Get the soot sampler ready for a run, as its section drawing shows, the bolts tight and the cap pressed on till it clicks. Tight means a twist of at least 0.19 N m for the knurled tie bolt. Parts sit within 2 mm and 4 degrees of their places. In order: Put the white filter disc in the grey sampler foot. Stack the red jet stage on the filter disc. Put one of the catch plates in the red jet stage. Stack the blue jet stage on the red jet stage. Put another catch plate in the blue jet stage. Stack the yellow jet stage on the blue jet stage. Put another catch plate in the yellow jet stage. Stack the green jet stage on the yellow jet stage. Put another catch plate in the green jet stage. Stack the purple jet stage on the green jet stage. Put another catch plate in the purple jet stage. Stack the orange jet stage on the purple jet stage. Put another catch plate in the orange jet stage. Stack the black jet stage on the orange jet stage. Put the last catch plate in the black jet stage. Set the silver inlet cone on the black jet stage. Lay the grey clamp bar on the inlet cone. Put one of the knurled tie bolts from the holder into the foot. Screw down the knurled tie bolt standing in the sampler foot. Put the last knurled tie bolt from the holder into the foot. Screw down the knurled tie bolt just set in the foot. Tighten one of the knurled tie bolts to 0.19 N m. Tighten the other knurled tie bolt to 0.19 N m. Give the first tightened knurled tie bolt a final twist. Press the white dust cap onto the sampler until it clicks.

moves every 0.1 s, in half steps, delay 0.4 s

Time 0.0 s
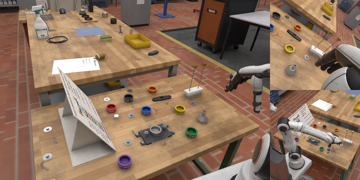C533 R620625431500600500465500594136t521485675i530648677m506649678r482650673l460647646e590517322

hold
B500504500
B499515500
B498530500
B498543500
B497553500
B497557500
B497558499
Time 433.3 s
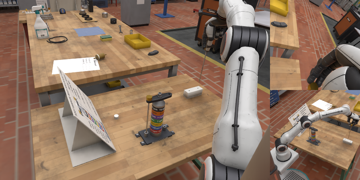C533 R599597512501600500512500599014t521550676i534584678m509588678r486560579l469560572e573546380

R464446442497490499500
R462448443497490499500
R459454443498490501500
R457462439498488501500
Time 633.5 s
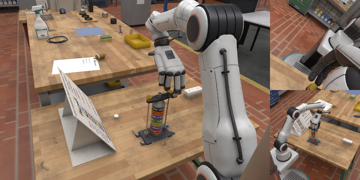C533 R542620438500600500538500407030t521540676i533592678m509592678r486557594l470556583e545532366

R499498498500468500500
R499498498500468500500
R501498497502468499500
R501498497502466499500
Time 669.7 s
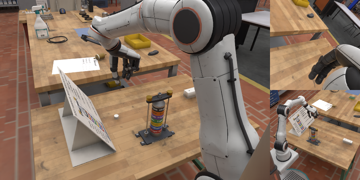C533 R485617456501600499553500585040t521535677i534597678m509597678r486557594l470555585e533524346

R484596500501466502500
R487598498502468504500
R490600499502474504500
R492594498502482504500
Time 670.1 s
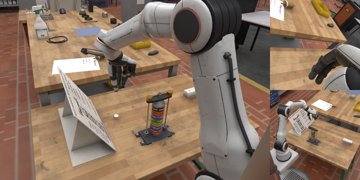C533 R481630457502600499528500596040t521535677i534597678m509597678r486557594l470555585e533525347

R496586497502490504500
R504570498
R504552500
R504536500
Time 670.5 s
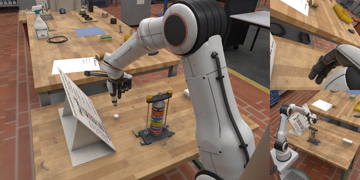C533 R478652457502600499506500600040t521535677i534597678m509597678r486557594l470555585e530528354

R502524499
R502510499
R502502499500500500500
hold
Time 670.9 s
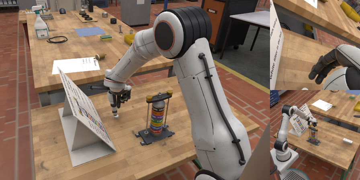C533 R477666457501600500503500600040t521535677i534597678m509597678r486557594l470555585e526533360

hold
R502504499
R502512499
R502518499
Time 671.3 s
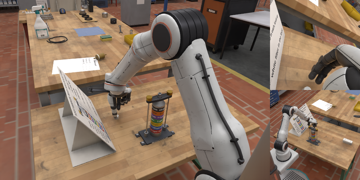C533 R477668457500600500503500600040t521535677i534597678m509597678r486557594l470555585e525535361

R502518499
R502520499
R502520499
R502514499
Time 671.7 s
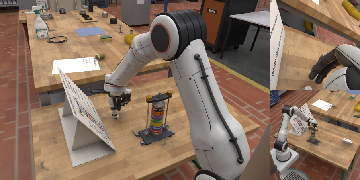C533 R477670457501600500503500600040t521535677i534597678m509597678r486557594l470555585e525535362

R503508501
R503504501
hold
hold
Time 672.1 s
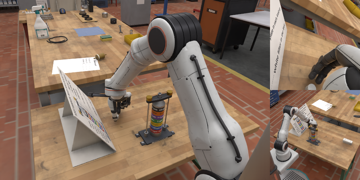C533 R477675457501600500503500600040t521535677i534597678m509597678r486557594l470555585e523537364

hold
Rt500506500i500494500m500494500
hold
Rt500506500i500494500m500494500
Rt500505500i500494500m500494500
Rt500504500i500494500m500494500
